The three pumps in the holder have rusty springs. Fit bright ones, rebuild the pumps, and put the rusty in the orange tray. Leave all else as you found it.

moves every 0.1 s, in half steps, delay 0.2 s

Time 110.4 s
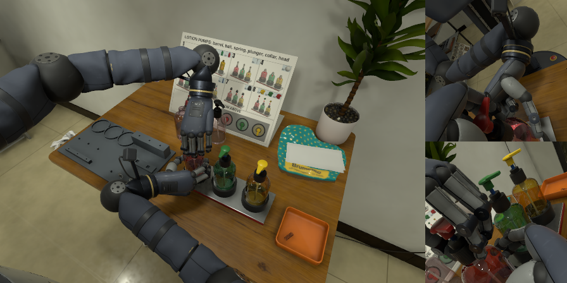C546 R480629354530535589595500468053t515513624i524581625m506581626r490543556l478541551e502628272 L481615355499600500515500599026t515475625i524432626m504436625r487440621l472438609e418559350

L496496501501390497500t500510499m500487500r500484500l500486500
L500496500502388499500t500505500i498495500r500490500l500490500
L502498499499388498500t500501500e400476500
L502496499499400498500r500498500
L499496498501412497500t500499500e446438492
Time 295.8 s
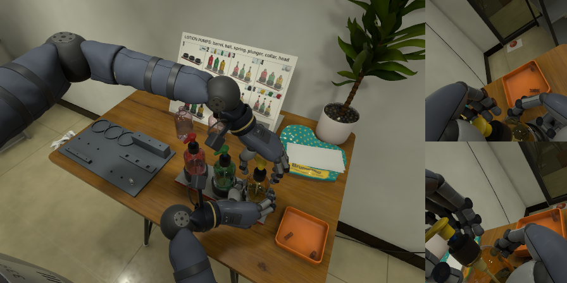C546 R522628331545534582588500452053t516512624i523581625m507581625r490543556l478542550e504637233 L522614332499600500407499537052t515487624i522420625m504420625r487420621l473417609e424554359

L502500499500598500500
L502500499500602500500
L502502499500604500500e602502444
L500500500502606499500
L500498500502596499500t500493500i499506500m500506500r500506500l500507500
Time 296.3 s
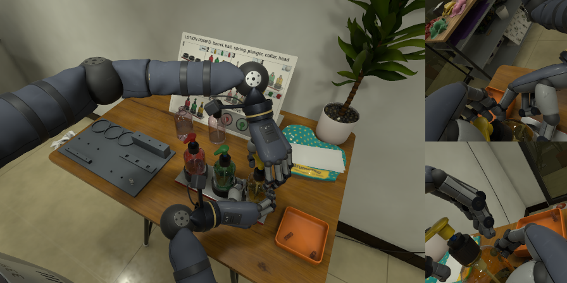C546 R522628331545534582588500452053t516512624i523581625m507581625r490543556l478542550e504636233 L522614332500600500465500594052t515487624i522420625m504420625r487420621l473417609e440564352

L500498500501564502500t500487500i499512500m500512500r500512500l500513500
L500500500501530502500t500488500i500512500m500512500r500512500l500513500
Lt500489500i500512500m500512500r500512500l500512500
L498500504503500501500t500490500i500505500m500505500r500505500l500505500
Lt500503500m500505500r500505500l500505500
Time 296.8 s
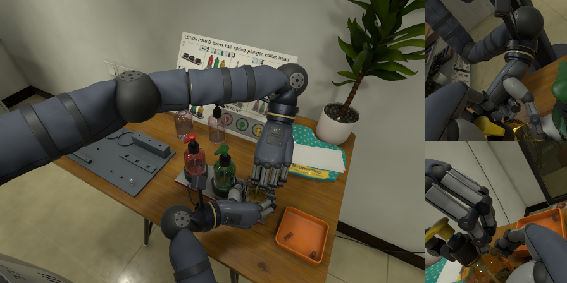C546 R522628331545534582588500452053t516512624i523580625m507581625r490543556l478542550e504637233 L523614332500600498532501595032t515477624i521430625m504430625r487430622l473428609e459562338

Lt501494498i500505499m500502499r500505500l500504500
Lt502482494i500512497m500505498l500504500
Lt504470489i499516495m500506497
L500500500500486500500t504470489i499516494m500507497
L500500500500448500500t504470489i499518494m501509497r500501500l500502500e450504545
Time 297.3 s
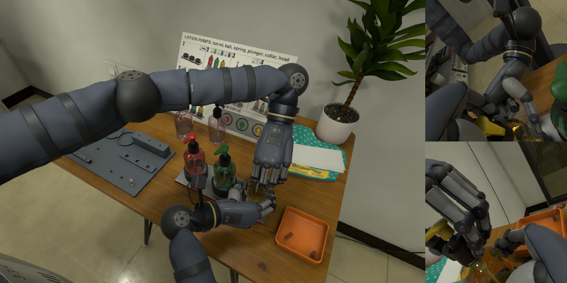C546 R522628331545534582588500452053t515512624i523580625m507581625r490543556l478542550e504637233 L522614332500600500532500595023t515474624i521435626m504437625r487440622l473437609e459562338

R501500502 L500500500502412499500
L497500502500398500500e395504573
L498500501499394498500t504472489
L500500500500394500500e401488550
L499500498500398500500e417472537
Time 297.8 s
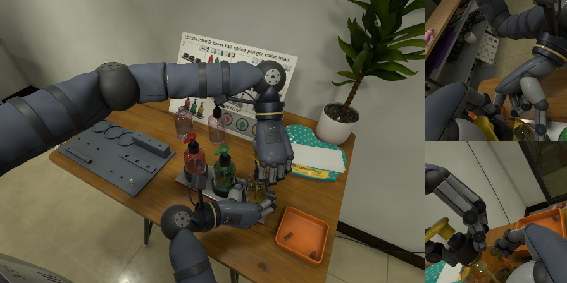C546 R522628331545534582588500452053t516512624i523580625m507581625r490543556l478542550e504637233 L522614332500600501480499598021t514472624i522435626m504436625r487441622l472440609e444563350

L499500498499408498500e439448526
L499500498499418498500
L499500498499426498500e479430504
L500500500500432500500
L499500498500436500500e506444491
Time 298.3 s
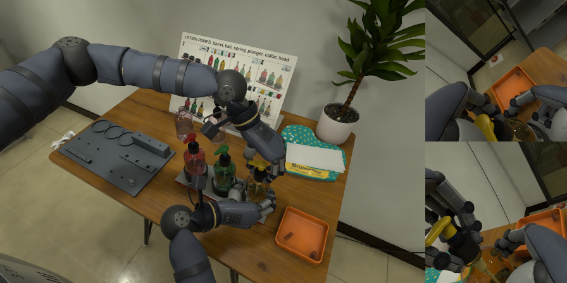C546 R522628331545534582588500452053t516513624i523581625m507581625r490543556l478542550e504636233 L522614332499600500412500547021t515471624i522435626m504436625r487441622l472440609e425554359

L499502498501434502500e505484497
L499502498501426502500e508534502
L500502500500416500500e517562501
L500502500500406500500
L502500499501400502500
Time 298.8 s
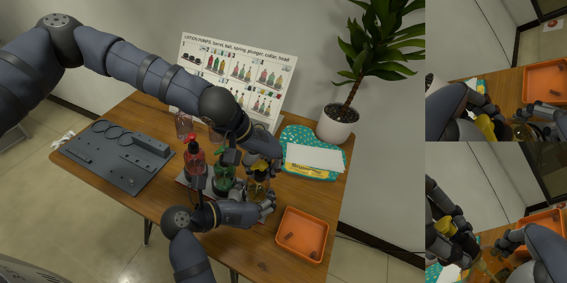C546 R522628331545534582588500452053t516512624i523581625m507581625r490543556l478542550e504637233 L522613332499600499401499486021t515471624i522435626m504436626r487441622l472440609e425546358

L501500497502396503500i498519493m500510496
L502500499502394503500
L500502500501394502500e585510452
Re501500502 L500502500501394502500
L500500500502394503500
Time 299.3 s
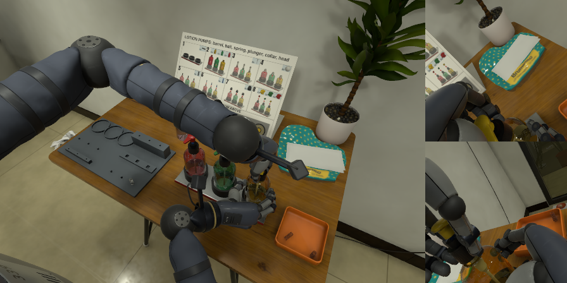C546 R522628331545534582588500452053t515512624i523580625m507581625r490543556l478542550e504637233 L522613332500600499451499413021t515471624i521434626m504436626r487441622l472440609e441553352

L501500497502396503500e568522443
L499498498501426502500
L499490498501468502500
L498490501
L498494501500500500500
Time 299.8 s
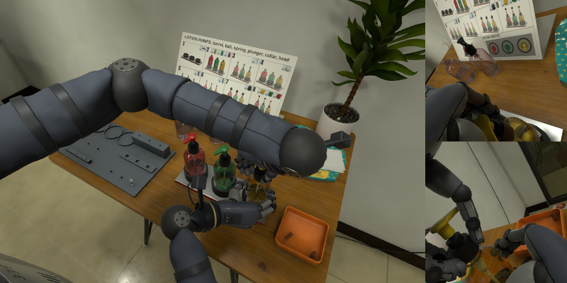C546 R522628331545534582588500452053t516512624i523580625m507581625r490543556l478542550e504637233 L523613332500600500536500407021t516471624i521434626m504437625r487441622l472440609e458557339

hold
hold
L500494500
L500486500
L500472500t502473490i499520493
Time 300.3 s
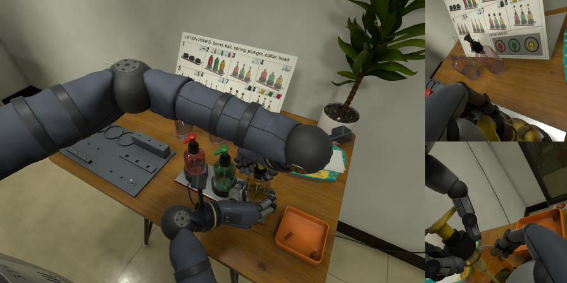C546 R522628331545534582588500452053t516512624i523580625m507581625r490543556l478542550e504637233 L522612332500600500539500408021t516471624i521434626m504437625r487441622l472440609e459557339

Rt502534492i499482497m498484497 L500458500e502470499
Rt500512499i500494500m499494500e500500500 L498438501e497446499
Rt500499500i500501500m500501500 L496424505e494434499
Rt500498500i500502500m501502500 L481424519e478434509
Rt500498500i500503500m501503500 L465434534e462438522
